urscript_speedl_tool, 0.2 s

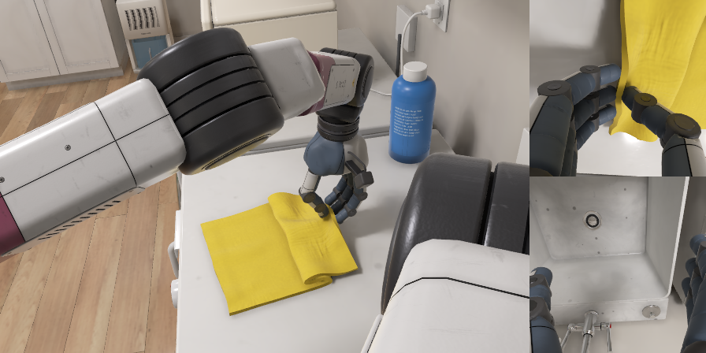R 66 354 103, 0 100 0, -11 0 99, 126, tips 0 -75 145, 23 74 147, 0 74 147, -23 74 147. L 56 544 657, -8 100 3, -95 -7 -29, 2, tips 0 13 145, 23 -7 146, 0 -8 147, -23 -7 146. Camera 901, -6 58 81, 100 9 0

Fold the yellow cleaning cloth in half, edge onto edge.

speedl(in_tool([0.000, 0.000, 0.000, 0.00, 0.00, 0.00]), a=5) # right
rq_move(0) # right
set_thumb([0.000, 0.000, 0.000]) # right
set_index([0.000, 0.000, 0.000]) # right
set_middle([0.000, 0.000, 0.000]) # right
set_ring([0.000, 0.000, 0.000]) # right
speedl(in_tool([-0.001, -0.169, 0.038, -0.13, -0.14, 0.02]), a=5) # left
rq_move(255) # left
set_thumb([0.000, 0.000, 0.000]) # left
set_index([0.000, 0.000, 0.000]) # left
set_middle([0.000, 0.000, 0.000]) # left
set_ring([0.000, 0.000, 0.000]) # left
